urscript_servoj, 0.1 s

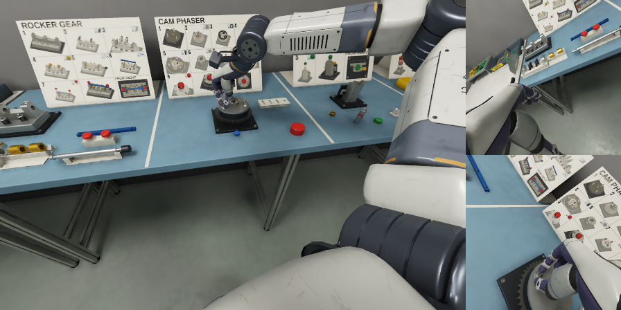R joints 139 52 -138 102 98 -47 33, 592 -283 85, 0 1 -100, 98 20 0, 1, tips 14 35 124, 16 58 125, 7 44 64, -10 41 57, -21 41 52. L joints 89 92 -50 123 92 -91 32, 399 400 164, 0 0 -100, -100 0 0, 96, tips 15 12 123, 21 -106 124, 4 -106 125, -13 -107 122, -28 -104 102. Torso joints 492. Base. Head -31 46. Camera 119 -41 385, 60 -35 -72, -51 -86 0
servoj([2.4290, 0.9144, -2.4058, 1.7784, 1.7018, -0.8183, 0.5676]) # right
rq_move(252) # right
set_thumb([0.014, 0.035, 0.124]) # right
set_index([0.016, 0.058, 0.125]) # right
set_middle([0.007, 0.044, 0.064]) # right
set_ring([-0.010, 0.041, 0.057]) # right
set_little([-0.021, 0.041, 0.052]) # right
servoj([1.5518, 1.6102, -0.8739, 2.1513, 1.6092, -1.5855, 0.5513]) # left
rq_move(0) # left
set_thumb([0.015, 0.012, 0.123]) # left
set_index([0.021, -0.106, 0.124]) # left
set_middle([0.004, -0.106, 0.125]) # left
set_ring([-0.013, -0.107, 0.122]) # left
set_little([-0.028, -0.104, 0.102]) # left
set_torso([0.492])
set_base([0.000, 0.000, 0.0000])
set_head([-0.5325, 0.8010])

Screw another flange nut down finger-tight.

servoj([2.3711, 0.8700, -2.3058, 1.8286, 1.4457, -1.0544, 1.1300]) # right
rq_move(255) # right
set_thumb([0.017, 0.046, 0.121]) # right
set_index([0.018, 0.048, 0.121]) # right
set_middle([0.007, 0.045, 0.063]) # right
servoj([1.5510, 1.6124, -0.8747, 2.1519, 1.6098, -1.5831, 0.5502]) # left
